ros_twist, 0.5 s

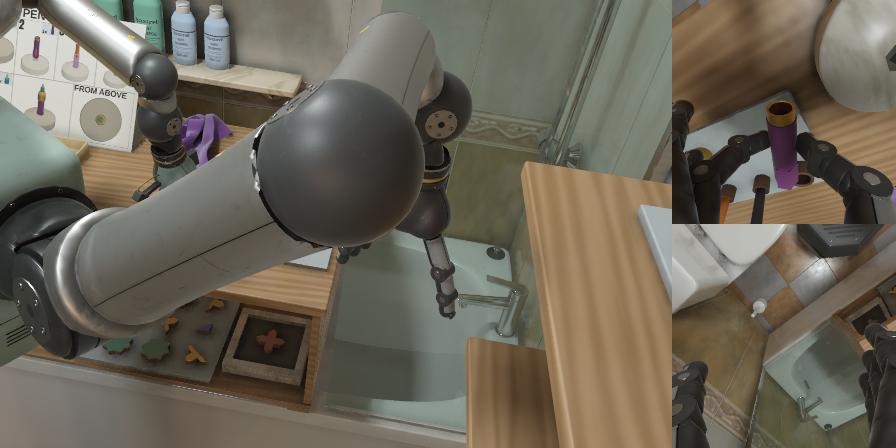R 407 -378 327, 0 0 -100, 0 100 0, 126, tips 0 -75 145, 23 74 147, 0 74 147, -23 74 147. L 480 160 75, 21 1 -98, -5 100 0, 17, tips 0 18 145, 23 -80 145, 0 -17 146, -23 -78 145. Base. Camera -133 -687 863, 63 49 -61, 67 -74 10

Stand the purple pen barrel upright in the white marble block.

right_twist: {linear: {x: 0.000, y: 0.000, z: 0.000}, angular: {x: 0.00, y: 0.00, z: 0.00}}
right_gripper: {position: 0.126}
right_thumb: {thumb_x: 0.000, thumb_y: 0.000, thumb_z: 0.000}
right_index: {index_x: 0.000, index_y: 0.000, index_z: 0.000}
right_middle: {middle_x: 0.000, middle_y: 0.000, middle_z: 0.000}
right_ring: {ring_x: 0.000, ring_y: 0.000, ring_z: 0.000}
left_twist: {linear: {x: 0.002, y: 0.000, z: 0.143}, angular: {x: 0.00, y: 0.00, z: 0.00}}
left_gripper: {position: 0.003}
left_thumb: {thumb_x: 0.000, thumb_y: 0.000, thumb_z: 0.000}
left_index: {index_x: 0.000, index_y: 0.000, index_z: 0.000}
left_middle: {middle_x: 0.000, middle_y: 0.000, middle_z: 0.000}
left_ring: {ring_x: 0.000, ring_y: 0.000, ring_z: 0.000}
cmd_vel: {linear: {x: 0.000, y: 0.000}, angular: {z: 0.000}}
